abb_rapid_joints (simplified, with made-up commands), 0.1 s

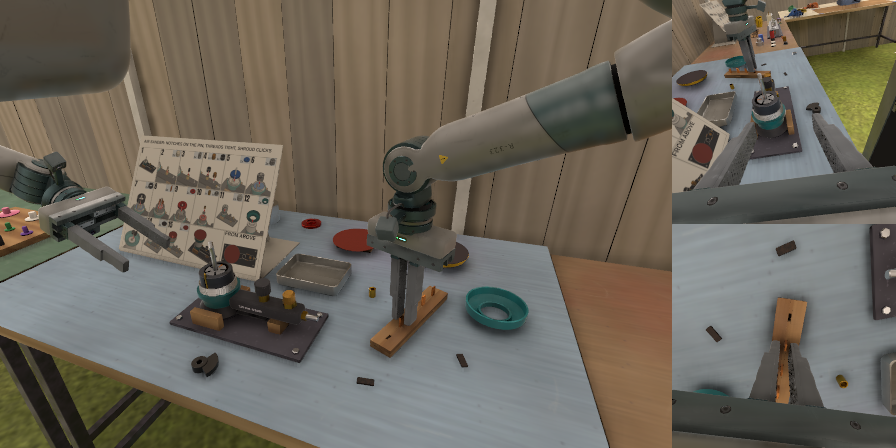R joints 56 55 -105 120 -132 66 -84, 384 -290 39, 0 0 -100, 32 95 0, 13. L joints 9 67 -66 118 131 -28 71, 271 157 130, 0 -91 -40, -100 0 1, 78. Torso joints 940. Base. Camera -105 -379 431, 83 36 -42, 39 -92 -2
T_ROB_R: MoveAbsJ [55.5,55.4,-104.6,119.9,-132.0,65.7,-84.4], v10, fine, tool0;
T_ROB_R: g_MoveTo 13.0;
T_ROB_L: MoveAbsJ [8.6,67.4,-66.0,118.3,131.3,-27.9,70.7], v10, fine, tool0;
T_ROB_L: g_MoveTo 77.6;
Set_torso [940.2];
Set_base [0.0,0.0,0.0];

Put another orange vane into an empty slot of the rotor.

T_ROB_R: MoveAbsJ [55.4,55.2,-104.6,119.7,-132.1,65.7,-84.4], v20, fine, tool0;
T_ROB_R: g_MoveTo 9.0;
